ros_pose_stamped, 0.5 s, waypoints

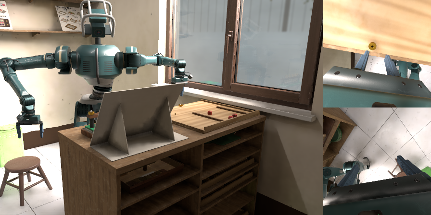R 281 -380 683, 0 0 -100, 0 -100 0, 110. L 80 531 872, 0 -1 -100, 53 -85 1, 45. Base. Camera 1866 144 1244, -96 14 -25, 15 99 2
right_pose: {position: {x: 0.2809, y: -0.3804, z: 0.6834}, orientation: {x: 1.000, y: 0.000, z: 0.000, w: 0.000}}
right_gripper: {position: 0.1100}
left_pose: {position: {x: 0.0804, y: 0.5313, z: 0.8721}, orientation: {x: 0.961, y: 0.278, z: 0.000, w: 0.004}}
left_gripper: {position: 0.0451}
base: {forward: 0.0000, left: 0.0000, turn_left: 0.000}

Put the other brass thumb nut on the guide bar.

right_pose: {position: {x: 0.2808, y: -0.3811, z: 0.6841}, orientation: {x: 1.000, y: 0.000, z: 0.000, w: 0.000}}
left_pose: {position: {x: 0.0683, y: 0.5452, z: 0.8301}, orientation: {x: 0.961, y: 0.278, z: 0.001, w: 0.002}}
base: {forward: 0.0004, left: -0.0004, turn_left: 0.001}
